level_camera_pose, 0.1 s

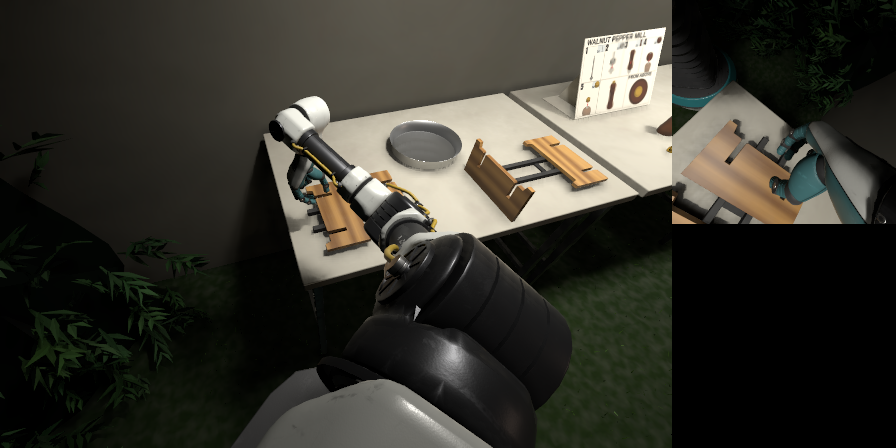R -50 574 583, 46 87 15, -82 49 -29, 32, tips 15 23 125, 23 71 125, 6 70 126, -10 40 66, -21 39 60. Base. Head -55 50. Camera 702, 0 77 64, 100 0 0
R488643396546587515418549471032t500500500i500500500m500500500r500500500l500500500 B500500500 E500500

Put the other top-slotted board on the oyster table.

R487647397553583517421556474032i500500501l500501500
